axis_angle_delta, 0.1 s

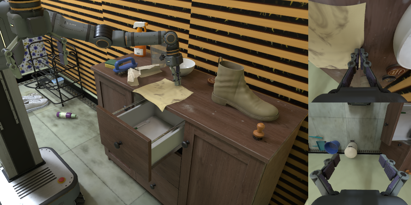R 606 18 557, 0 0 -100, 0 100 0, 106. L 506 695 244, 27 0 -96, 3 100 1, 2. Camera 1207 -181 813, -60 60 -53, 71 71 0

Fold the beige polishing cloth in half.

right position: 0.0 0.1 0.0; rotation: 0.49 -0.87 -0.03 0.1
left position: 0.0 0.1 -0.1; rotation: 1.00 -0.02 -0.01 1.0; gripper: 0.2
